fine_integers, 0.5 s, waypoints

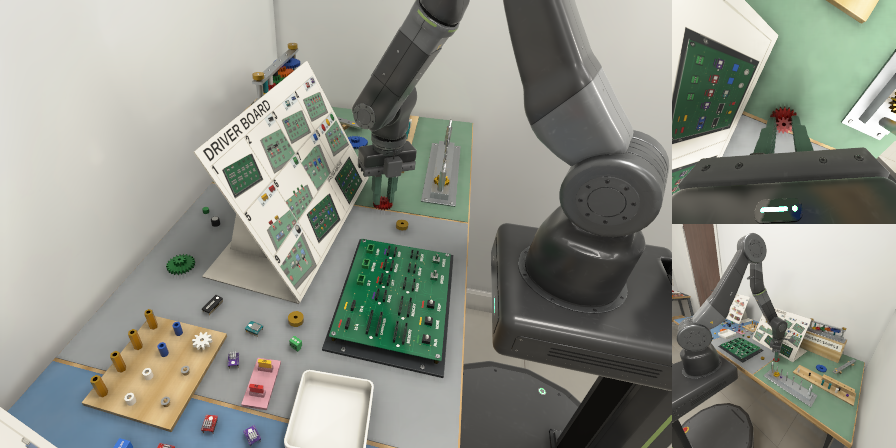R 405 -196 822, 0 0 -100, -86 -51 0, 22. Camera 305 602 1372, 20 -76 -62, -97 -26 1
40499,-19568,82158,-27224,15604,46,2174

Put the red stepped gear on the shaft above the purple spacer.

39481,-20585,91237,-27121,15778,17,0
